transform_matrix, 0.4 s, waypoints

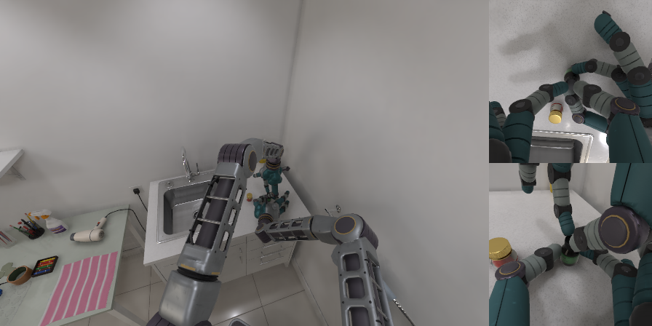R 868 288 36, 90 28 -34, 34 -93 13, 31, tips 0 -31 231, 37 125 232, 0 28 233, -37 124 232. L 878 292 86, 3 2 -100, -67 -74 -3, 9, tips 0 21 230, 37 -161 209, 0 -16 232, -37 -158 212. Camera 55 42 1058, 67 35 -65, 46 -89 0
right matrix: 0.281 0.337 0.899 0.868 0.230 -0.933 0.278 0.288 0.932 0.129 -0.340 0.036; gripper: 0.031; thumb: 0.000 -0.031 0.231; index: 0.037 0.125 0.232; middle: 0.000 0.028 0.233; ring: -0.037 0.124 0.232
left matrix: 0.743 -0.668 0.027 0.878 -0.669 -0.743 0.022 0.292 0.006 -0.034 -0.999 0.086; gripper: 0.009; thumb: 0.000 0.021 0.230; index: 0.037 -0.161 0.209; middle: 0.000 -0.016 0.232; ring: -0.037 -0.158 0.212

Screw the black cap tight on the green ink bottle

right matrix: 0.281 0.336 0.899 0.868 0.230 -0.933 0.276 0.287 0.932 0.129 -0.339 0.036; gripper: 0.017; thumb: 0.000 -0.007 0.222; index: 0.037 0.124 0.232; middle: 0.000 -0.005 0.219
left matrix: 0.656 -0.754 0.025 0.876 -0.755 -0.656 0.026 0.295 -0.003 -0.036 -0.999 0.064; gripper: 0.004; thumb: 0.000 0.017 0.232; index: 0.037 -0.165 0.206; middle: 0.000 -0.015 0.235; ring: -0.037 -0.164 0.207
